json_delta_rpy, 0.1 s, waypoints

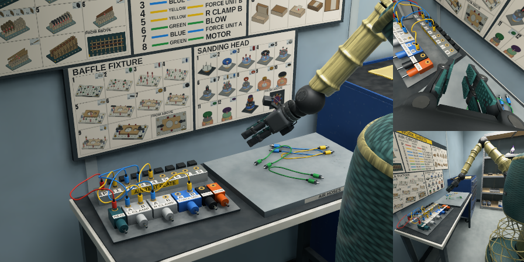R 752 -226 186, 70 30 -64, 40 -92 0, 29. Base. Camera -415 922 931, 72 -57 -41, -63 -78 -2

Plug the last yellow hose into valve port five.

{"arm": {"position": {"x": 2.9, "y": -92.1, "z": -10.0}, "rotation": {"roll": -5.4, "pitch": 12.8, "yaw": 9.9}}, "base": {"forward": -0.1, "left": 0.0, "turn_left": 0.0}}
